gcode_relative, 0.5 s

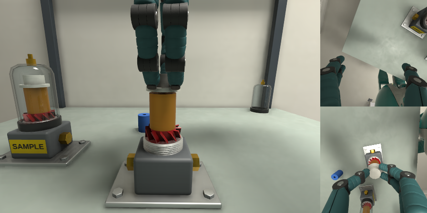R 342 -115 136, 0 0 -100, -85 53 0, 20, tips 0 -16 145, 12 20 147, -12 21 147. L 361 222 153, 0 0 -100, 0 -100 0, 126, tips 0 75 145, 12 -74 147, -12 -74 147. Base. Head -24 12. Camera 184 -38 135, 89 -40 -21, -41 -91 0

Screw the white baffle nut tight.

T1 G91 G1 X-1.7 Y-0.2 Z-0.1 A0.3 B0.0 C-34.9 S5.2
